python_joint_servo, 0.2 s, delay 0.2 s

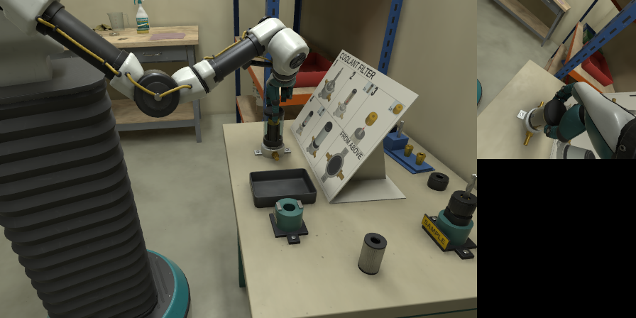R joints 38 12 77 44 -98 -59, 562 -226 131, 0 -1 -100, 40 91 -1, 51, tips 17 13 124, 24 79 125, 6 79 125, -10 42 56, -22 41 51. Torso joints 461. Base. Camera 109 -951 491, 36 78 -52, 90 -43 -2
arm.servo_j([0.669, 0.209, 1.338, 0.774, -1.717, -1.032])
arm.gripper.move(0.051)
arm.move_thumb(0.017, 0.013, 0.124)
arm.move_index(0.024, 0.079, 0.125)
arm.move_middle(0.006, 0.079, 0.125)
arm.move_ring(-0.010, 0.042, 0.056)
arm.move_little(-0.022, 0.041, 0.051)
torso.move(0.461)
base.move(0.000, 0.000, 0.000)

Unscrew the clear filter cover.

arm.servo_j([0.859, 0.191, 1.007, 0.810, -1.883, -1.483])
arm.gripper.move(0.036)
arm.move_thumb(0.016, 0.040, 0.119)
arm.move_index(0.023, 0.066, 0.123)
arm.move_middle(0.006, 0.065, 0.122)
arm.move_little(-0.021, 0.041, 0.051)
